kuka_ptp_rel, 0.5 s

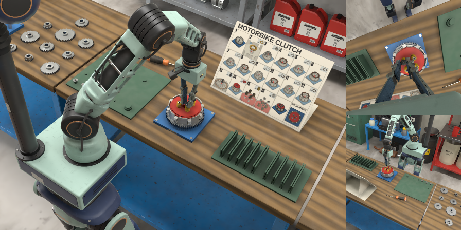R joints 56 30 48 115 -30 48 -167, 444 -119 1015, 0 0 -100, 6 100 0, 18. Torso joints 431. Base. Camera -550 -662 2113, 59 36 -72, 56 -83 5

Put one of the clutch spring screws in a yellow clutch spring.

PTP_REL {A1 1.37, A2 3.06, A3 2.73, A4 -1.00, A5 -4.02, A6 1.10, A7 3.21}
GRIP(0.0)
